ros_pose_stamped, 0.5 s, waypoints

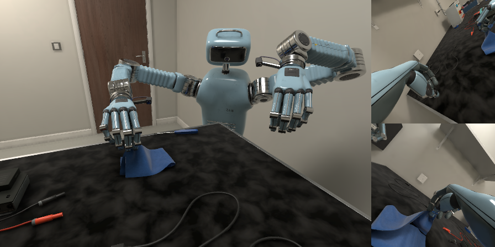R 748 -114 79, 35 27 -90, 71 55 44, 0, tips 16 82 124, 25 92 127, 7 94 128, -11 90 122, -28 93 106. L 590 229 132, 0 0 -100, -100 0 0, 20, tips 16 -71 126, 25 -107 127, 6 -108 127, -12 -108 122, -28 -111 106. Camera 1134 183 334, -86 -33 -38, -36 93 1
right_pose: {position: {x: 0.7477, y: -0.1142, z: 0.0794}, orientation: {x: 0.430, y: 0.874, z: 0.203, w: 0.100}}
right_gripper: {position: 0.0000}
right_thumb: {thumb_x: 0.0157, thumb_y: 0.0818, thumb_z: 0.1241}
right_index: {index_x: 0.0251, index_y: 0.0920, index_z: 0.1270}
right_middle: {middle_x: 0.0069, middle_y: 0.0938, middle_z: 0.1276}
right_ring: {ring_x: -0.0111, ring_y: 0.0905, ring_z: 0.1222}
right_little: {little_x: -0.0278, little_y: 0.0931, little_z: 0.1059}
left_pose: {position: {x: 0.5899, y: 0.2294, z: 0.1323}, orientation: {x: -0.706, y: 0.708, z: -0.001, w: 0.002}}
left_gripper: {position: 0.0201}
left_thumb: {thumb_x: 0.0160, thumb_y: -0.0707, thumb_z: 0.1263}
left_index: {index_x: 0.0251, index_y: -0.1070, index_z: 0.1271}
left_middle: {middle_x: 0.0063, middle_y: -0.1075, middle_z: 0.1270}
left_ring: {ring_x: -0.0116, ring_y: -0.1076, ring_z: 0.1224}
left_little: {little_x: -0.0277, little_y: -0.1107, little_z: 0.1062}

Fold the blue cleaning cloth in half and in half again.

right_pose: {position: {x: 0.7242, y: -0.1446, z: 0.0558}, orientation: {x: 0.431, y: 0.874, z: 0.204, w: 0.097}}
right_thumb: {thumb_x: 0.0175, thumb_y: 0.0926, thumb_z: 0.1202}
right_index: {index_x: 0.0231, index_y: 0.0845, index_z: 0.1241}
right_middle: {middle_x: 0.0063, middle_y: 0.0898, middle_z: 0.1255}
right_ring: {ring_x: -0.0111, ring_y: 0.0912, ring_z: 0.1222}
right_little: {little_x: -0.0277, little_y: 0.0938, little_z: 0.1058}
left_pose: {position: {x: 0.5900, y: 0.2299, z: 0.1328}, orientation: {x: -0.708, y: 0.706, z: -0.001, w: 0.002}}
left_gripper: {position: 0.0199}
left_thumb: {thumb_x: 0.0160, thumb_y: -0.0703, thumb_z: 0.1258}
left_index: {index_x: 0.0251, index_y: -0.1069, index_z: 0.1271}
left_middle: {middle_x: 0.0063, middle_y: -0.1076, middle_z: 0.1268}
left_ring: {ring_x: -0.0116, ring_y: -0.1078, ring_z: 0.1224}
left_little: {little_x: -0.0270, little_y: -0.1109, little_z: 0.1059}
